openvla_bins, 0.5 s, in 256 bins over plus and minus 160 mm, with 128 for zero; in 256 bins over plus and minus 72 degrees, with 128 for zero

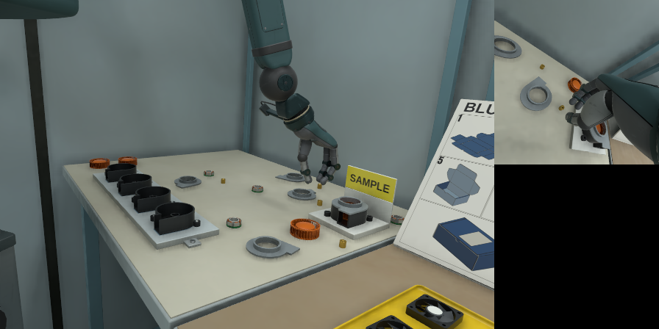R 154 30 799, -6 97 24, 95 -2 31, 16, tips 16 33 123, 24 64 125, 6 64 125. Base. Camera 286, 5 -97 -24

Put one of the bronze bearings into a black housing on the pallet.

141 142 139 129 128 128 60 128 128 128 128 128 128 128 128 128 128 128 128
